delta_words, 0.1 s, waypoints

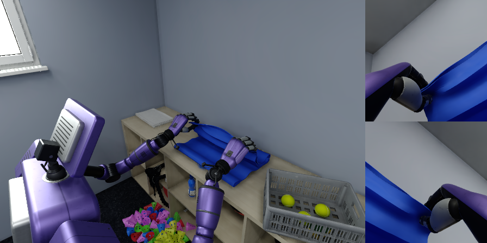R 383 764 1156, 73 36 59, 28 -93 22, 4, tips 29 68 216, 37 100 220, 7 97 219, -22 93 212, -49 97 191. L 76 765 1536, 73 34 60, -26 94 -22, 5, tips 28 -70 215, 36 -101 218, 7 -101 218, -22 -99 213, -48 -103 191. Camera 1757, -2 43 90, 100 4 0

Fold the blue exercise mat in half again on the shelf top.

R left 32 down 55 near 26 tipaway 0 close 4t501524491i499484494m500494498r500500500l500501500 L left 33 down 54 near 25 tipaway 0 close 5t500481493i499512496m501504498
